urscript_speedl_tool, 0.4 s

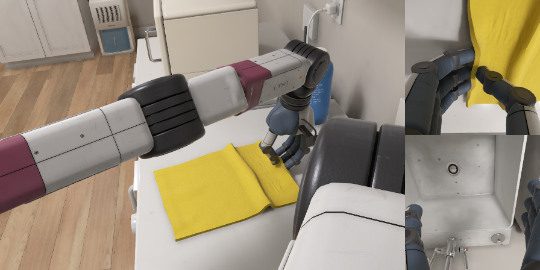R 66 354 104, 0 100 0, -11 0 99, 126, tips 0 -75 145, 23 74 147, 0 74 147, -23 74 147. L 119 564 677, -14 99 7, -95 -12 -29, 2, tips 0 12 145, 23 -7 146, 0 -8 147, -23 -7 146. Camera 901, -6 58 81, 100 9 0

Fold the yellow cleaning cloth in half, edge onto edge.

speedl(in_tool([0.000, 0.000, 0.000, 0.00, 0.00, 0.00]), a=5) # right
rq_move(0) # right
set_thumb([0.000, 0.000, 0.000]) # right
set_index([0.000, 0.000, 0.000]) # right
set_middle([0.000, 0.000, 0.000]) # right
set_ring([0.000, 0.000, 0.000]) # right
speedl(in_tool([-0.002, -0.002, 0.000, 0.00, 0.00, 0.00]), a=5) # left
rq_move(255) # left
set_thumb([0.000, 0.000, 0.000]) # left
set_index([0.000, 0.000, 0.000]) # left
set_middle([0.000, 0.000, 0.000]) # left
set_ring([0.000, 0.000, 0.000]) # left
